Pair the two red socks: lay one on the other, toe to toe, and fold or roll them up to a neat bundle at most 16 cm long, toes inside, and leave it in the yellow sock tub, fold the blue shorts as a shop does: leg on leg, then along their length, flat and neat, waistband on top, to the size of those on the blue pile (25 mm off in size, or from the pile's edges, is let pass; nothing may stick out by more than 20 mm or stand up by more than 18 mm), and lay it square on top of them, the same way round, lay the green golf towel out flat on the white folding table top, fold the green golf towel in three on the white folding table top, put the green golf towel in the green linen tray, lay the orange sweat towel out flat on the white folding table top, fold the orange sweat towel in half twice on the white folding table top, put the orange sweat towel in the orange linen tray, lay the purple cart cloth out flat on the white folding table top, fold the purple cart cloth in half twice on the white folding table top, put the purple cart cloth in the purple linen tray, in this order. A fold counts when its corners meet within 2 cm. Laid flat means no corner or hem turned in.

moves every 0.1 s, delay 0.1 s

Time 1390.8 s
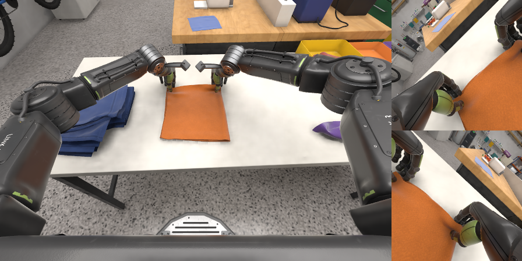C555 R524619393500600500486500599009t515534624i521558626m504559626r487559621l472559609e579551314 L476619394500600500487500401012t515467625i521442626m503440626r488441621l472442610e422565311 E500555

Rt500504500i500493499m500493499r500495500l500495500 Lt500497499i500507499r500505500l500506500
Rt500499500i499497499r500495500l500495500 Li500507499r500505500l500505500
Rt500500499i499499499m500493499r500495500l500495500 Li500507499r500505500
Rm500493499r500494500 Lt500496499i499503499m500501500r500504500l500500499
Rt500502499i500498499m500495499r500494500 Lt501491498i499505498m500502499
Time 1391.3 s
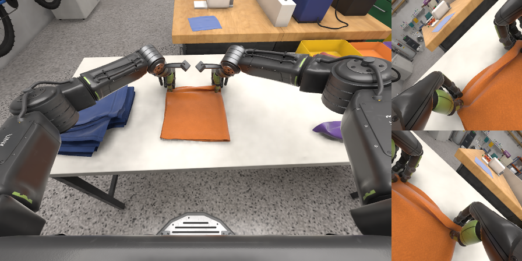C555 R524619392500600501486499599006t515533625i521554626m504553626r487553622l472551609e579551314 L476619393501600500487500401006t515466625i522448626m504442625r487448622l472450610e422566311 E500555

Rt500508499i500495499m500498499 L499503498t501486496i499507497m500504499
Rt500513497i500493498m500498498 Lt502484495i499509496m500504498r500501500
Rt501516496i499491497m501497497r501498499
Rt501516495i499491497m501495497
Li499509497
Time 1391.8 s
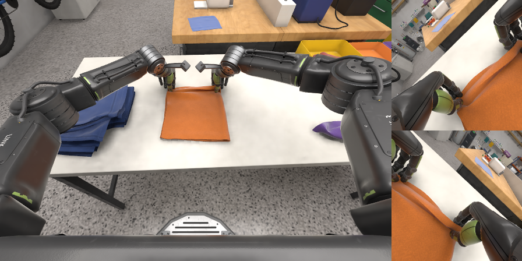C555 R524619392500600500486500599004t516535624i521554626m504553626r487548622l472549609e579551314 L476619393501600500487500401002t515463624i521447626m504444625r487451622l472449609e422566311 E500555

R502503499
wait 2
R502500498 L499499499500501501500
R502496498 L499495498
R501490497500499499500 L499491497
R501484495 L500486495
